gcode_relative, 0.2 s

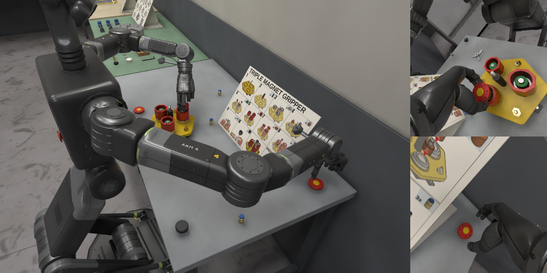R 619 -445 907, -1 1 -100, 100 8 -1, 69, tips 15 4 124, 24 89 125, 7 89 126, -10 41 66, -21 39 59. L 389 139 939, 0 0 -100, 52 86 0, 48, tips 15 -15 124, 24 -77 125, 6 -78 125, -10 -42 56, -22 -42 51. Base. Camera -58 -759 1597, 41 65 -65, 85 -53 0

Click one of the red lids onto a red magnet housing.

T1 G91 G1 X2.2 Y-0.9 Z-25.1 A-0.1 B-0.1 C-0.2 S69.3
T2 G91 G1 X-0.3 Y0.1 Z-0.3 A0.0 B0.0 C0.0 S33.3
